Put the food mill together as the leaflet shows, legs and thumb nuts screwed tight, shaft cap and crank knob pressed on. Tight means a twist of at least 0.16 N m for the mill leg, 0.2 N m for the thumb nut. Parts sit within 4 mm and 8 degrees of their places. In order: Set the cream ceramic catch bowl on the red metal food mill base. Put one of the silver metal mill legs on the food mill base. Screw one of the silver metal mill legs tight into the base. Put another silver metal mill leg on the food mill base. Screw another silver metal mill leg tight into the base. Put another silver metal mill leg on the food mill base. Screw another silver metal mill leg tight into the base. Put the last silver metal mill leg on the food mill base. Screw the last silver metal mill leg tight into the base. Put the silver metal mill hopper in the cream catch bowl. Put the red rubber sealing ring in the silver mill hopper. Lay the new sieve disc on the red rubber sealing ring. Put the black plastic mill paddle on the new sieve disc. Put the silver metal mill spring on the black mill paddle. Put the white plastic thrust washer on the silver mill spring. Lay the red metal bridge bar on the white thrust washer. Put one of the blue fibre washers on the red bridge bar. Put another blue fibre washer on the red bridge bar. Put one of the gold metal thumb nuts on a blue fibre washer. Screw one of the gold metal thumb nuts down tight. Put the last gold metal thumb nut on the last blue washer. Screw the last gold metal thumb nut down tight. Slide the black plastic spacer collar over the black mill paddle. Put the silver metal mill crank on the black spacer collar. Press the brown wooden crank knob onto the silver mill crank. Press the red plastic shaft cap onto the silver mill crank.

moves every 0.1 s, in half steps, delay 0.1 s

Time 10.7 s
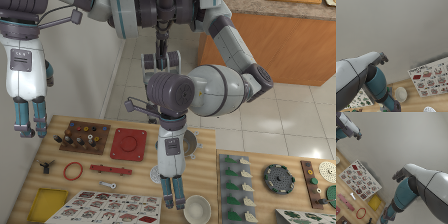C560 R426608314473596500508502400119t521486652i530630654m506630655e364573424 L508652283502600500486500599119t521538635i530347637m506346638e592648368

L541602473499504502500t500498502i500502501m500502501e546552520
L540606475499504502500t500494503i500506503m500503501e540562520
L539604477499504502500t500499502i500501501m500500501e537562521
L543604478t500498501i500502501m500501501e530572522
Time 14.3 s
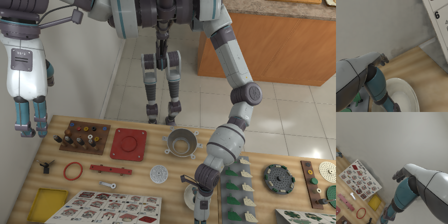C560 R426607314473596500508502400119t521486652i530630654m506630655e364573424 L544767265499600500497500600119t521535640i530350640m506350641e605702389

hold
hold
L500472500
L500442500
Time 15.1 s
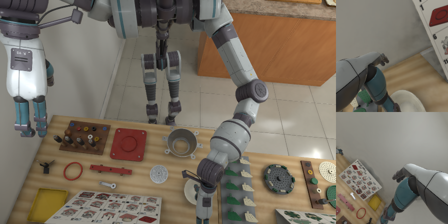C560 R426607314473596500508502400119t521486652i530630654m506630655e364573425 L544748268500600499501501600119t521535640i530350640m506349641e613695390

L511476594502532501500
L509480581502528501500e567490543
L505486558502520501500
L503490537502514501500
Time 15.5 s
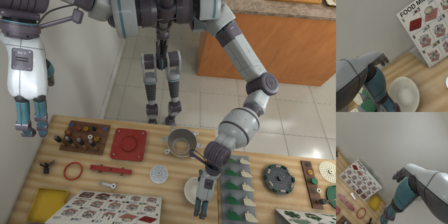C560 R427607314473596500508502400119t521486652i530630654m506630655e364573424 L546744284500600499520501598119t521535640i530350640m506349641e626694399

L500498517
L498500506
L500502500
hold
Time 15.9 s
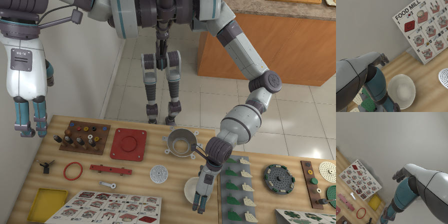C560 R426608314473596500508502400119t521486652i530630654m506630655e364573424 L546744287500600500523500597119t521535640i530350640m506349641e628694400

hold
hold
L499522502
L499544502
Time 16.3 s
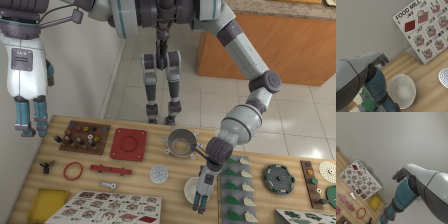C560 R426607314473596500508502400119t521486652i530630654m506630655e364573425 L546744287499600500523500597119t521535640i530350640m506349641e628694401

L501560503501500498500
L500554500
L500554500500500500500
L499556502e492518505
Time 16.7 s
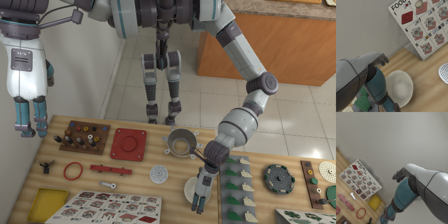C560 R427608314473596500508502400119t521486652i530630654m506630655e364573424 L546756287500600500523500597119t521535640i530350640m506349641e626699402

L500554500
L500548500
L502538501
L500524500
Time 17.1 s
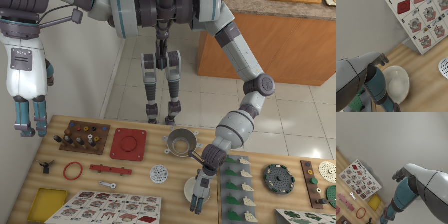C560 R426608314473596500508502400119t521486652i530630654m506630655e364573424 L546766287500600501523499597119t521535640i530350640m506350641e624703403

L500512500
hold
hold
hold
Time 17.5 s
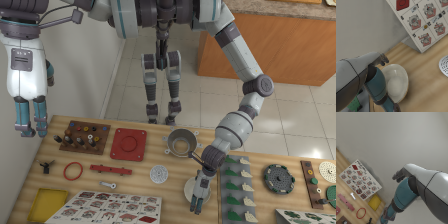C560 R426607314473596500508502400119t521486652i530630654m506630655e364573425 L546767287500600500523500597119t521535640i530350640m506349641e624704403

L497500501t500496502i500504503m500504503
L494500504t500492505i500507506m500507506
Lt500489506i500510507m500510507
Lt500491505i500511507m500511507
Li500511507m500511507
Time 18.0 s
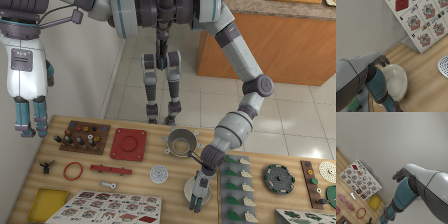C560 R426608314473596500508502400119t521486652i530630654m506630655e364573424 L545767288500600500523500597119t521526645i530358646m506358647e624704403

Lt500496502i500511507m500511506
Lt500496503i500511505m500511504
Lt500493504i500501500m500510502
Lt500493504m500504500
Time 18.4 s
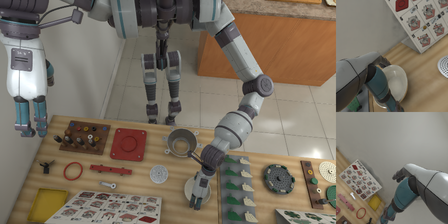C560 R426607314473596500508502400119t521486652i530630654m506630655e364573425 L545767287500600500523500597119t521521648i530370653m506372654e624704403

Lt500499500i500498499
Lt500494501i500504502m500502500
Lt500489502i500508503m500505501
Lt500486503i500510503m500507501
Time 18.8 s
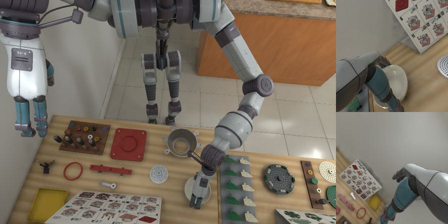C560 R426608314473596500508502400119t521486652i530630654m506630655e364573424 L545767288500600500523500597119t521518649i530368652m506373654e624704403

hold
Lm500508501
Lt499490502i499509503
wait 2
L500492500
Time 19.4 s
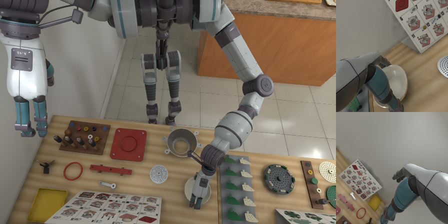C560 R426607314473596500508502400119t521486652i530630654m506630655e364573425 L545767288500600500523500597119t522515650i530368653m505373654e624704403

L500484500t498491502m501508501
L501464498
L495450502
L476438517500504500500e509476493
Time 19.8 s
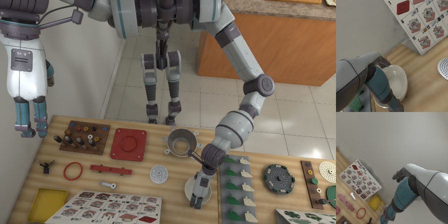C560 R427607314473596500508502400119t521486652i530630654m506630655e364573425 L545761288500600500523500597119t522516650i530369653m506373655e625702403

L453440533500510500500e507478492
L427450549500514500500e499488491
L408470561500518500500e487500489
L397482565502520501500e478508485
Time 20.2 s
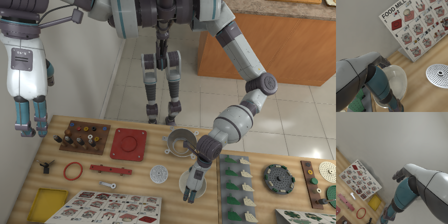C560 R427608314473596500508502400119t521486652i530630654m506630655e364573424 L532752296500600499531501595119t521516650i530369653m506373655e625700401

L397484561500520500500e474508484
L397486561500520500500e469508481
L396490563502520501500e463510479
L398490563502520501500e461510478
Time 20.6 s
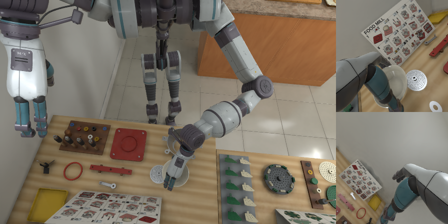C560 R426607314473596500508502400119t521486652i530630654m506630655e364573425 L512749309500600499544501590119t521516650i530369653m506373655e619701398

L397494565502520501500e457512477
L398496563500520500500t497490502
L397498565500520500500
L397498565500520500500
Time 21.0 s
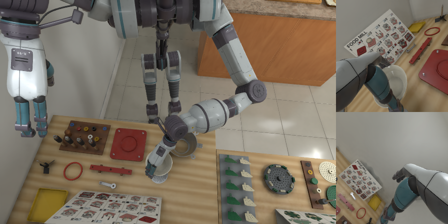C560 R426608314473596500508502400119t521486652i530630654m506630655e364573424 L491748321500600499556501583119t521516650i530369653m506373655e610704394

L399500568502520501500
L402502569502520501500e444512478
L403504572500520500500e444510478
L408506572500520500500
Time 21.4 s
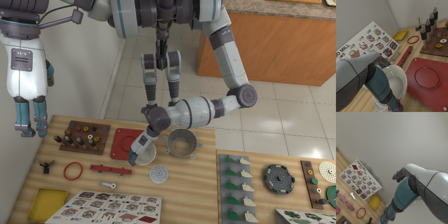C560 R426607314473596500508502400119t521486652i530630654m506630655e364573425 L471749335500600500567500575119t520516650i530369653m506373655e599707389

L410510572502520501500
L423510567502518501500t500491502
L438508555499514502500
L459506540499510502500
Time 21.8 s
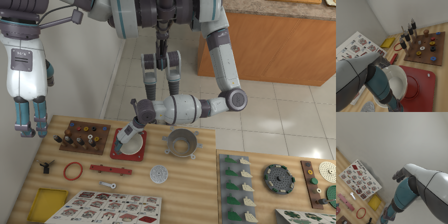C560 R426607314473596500508502400119t521486652i530630654m506630655e364573425 L455751348500600500575500566119t521516650i530369653m506373655e588711387

L475504527500506500500
L489502511
hold
L500500500
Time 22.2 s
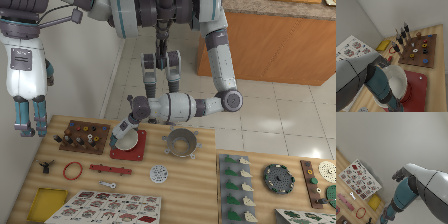C560 R426607314473596500508502400119t521486652i530630654m506630655e364573425 L451752351500600500577500564119t521516650i530369653m506373655e585712387

hold
hold
L502514501e504500501
L503528503499500497500
L505538504
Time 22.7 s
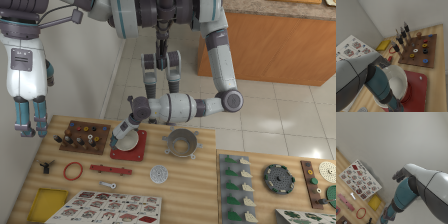C560 R426607314473596500508502400119t521486652i530630654m506630655e364573425 L452755352501600500577500564119t521516650i530369653m506373655e586712388

L503534503499500497500
L502526501
L502518501
hold
